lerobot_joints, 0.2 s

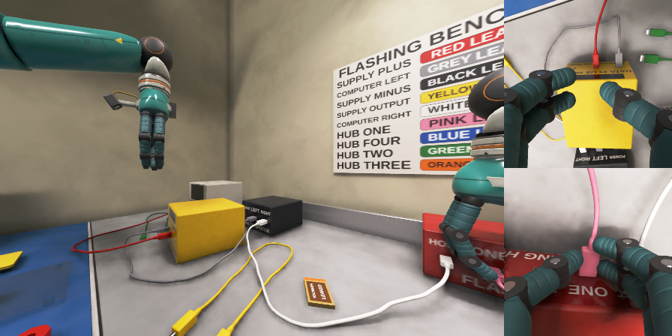R joints 109 48 -78 86 96 -83 -31, 550 -82 51, -2 6 -100, -4 100 6, 9, tips 0 -13 145, 12 12 146, -12 15 147. L joints 137 121 -96 119 -67 102 90, 336 427 199, -5 -7 -100, 46 88 -9, 20, tips 0 19 145, 12 -18 146, -12 -18 146. Torso joints 406. Base. Head 36 0. Camera 172 53 186, 81 59 0, 59 -81 0
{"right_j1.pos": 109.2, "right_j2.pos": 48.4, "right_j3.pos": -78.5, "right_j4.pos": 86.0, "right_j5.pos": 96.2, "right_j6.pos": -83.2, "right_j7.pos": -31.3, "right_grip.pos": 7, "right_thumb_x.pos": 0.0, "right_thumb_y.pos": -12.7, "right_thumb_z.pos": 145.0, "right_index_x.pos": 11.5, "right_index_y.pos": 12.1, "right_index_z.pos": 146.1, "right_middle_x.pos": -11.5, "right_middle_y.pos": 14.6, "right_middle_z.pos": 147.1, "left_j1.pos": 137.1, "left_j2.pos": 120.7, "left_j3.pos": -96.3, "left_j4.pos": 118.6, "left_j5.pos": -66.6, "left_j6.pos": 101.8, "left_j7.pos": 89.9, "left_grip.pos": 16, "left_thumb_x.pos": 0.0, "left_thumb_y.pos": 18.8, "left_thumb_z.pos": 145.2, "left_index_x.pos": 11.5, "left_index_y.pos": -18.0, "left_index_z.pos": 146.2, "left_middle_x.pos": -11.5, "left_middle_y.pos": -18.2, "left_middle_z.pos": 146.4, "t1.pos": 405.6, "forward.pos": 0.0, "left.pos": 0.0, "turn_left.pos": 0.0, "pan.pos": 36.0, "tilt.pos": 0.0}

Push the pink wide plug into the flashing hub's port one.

{"right_j1.pos": 109.1, "right_j2.pos": 48.2, "right_j3.pos": -78.5, "right_j4.pos": 85.5, "right_j5.pos": 96.3, "right_j6.pos": -83.3, "right_j7.pos": -31.6, "right_grip.pos": 13, "right_thumb_x.pos": 0.0, "right_thumb_y.pos": -18.8, "right_thumb_z.pos": 145.5, "right_index_x.pos": 11.5, "right_index_y.pos": 18.2, "right_index_z.pos": 146.6, "right_middle_x.pos": -11.5, "right_middle_y.pos": 17.7, "right_middle_z.pos": 146.6, "left_j1.pos": 137.1, "left_j2.pos": 120.7, "left_j3.pos": -96.3, "left_j4.pos": 118.6, "left_j5.pos": -66.6, "left_j6.pos": 101.8, "left_j7.pos": 89.9, "left_grip.pos": 16, "left_thumb_x.pos": 0.0, "left_thumb_y.pos": 19.6, "left_thumb_z.pos": 145.5, "left_index_x.pos": 11.5, "left_index_y.pos": -17.8, "left_index_z.pos": 146.2, "left_middle_x.pos": -11.5, "left_middle_y.pos": -18.3, "left_middle_z.pos": 146.4, "t1.pos": 405.6, "forward.pos": 0.0, "left.pos": 0.0, "turn_left.pos": 0.0, "pan.pos": 35.9, "tilt.pos": 0.0}
